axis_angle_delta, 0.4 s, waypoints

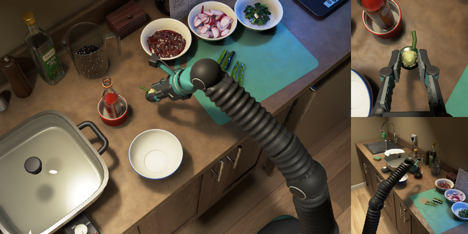R 662 189 1019, 56 28 -78, 44 -90 -2, 25. Camera 102 584 2181, 35 -30 -89, -64 -77 0

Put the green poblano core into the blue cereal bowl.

position: -8.4 5.4 0.7; rotation: 0.41 -0.57 0.71 0.7; gripper: 0.0
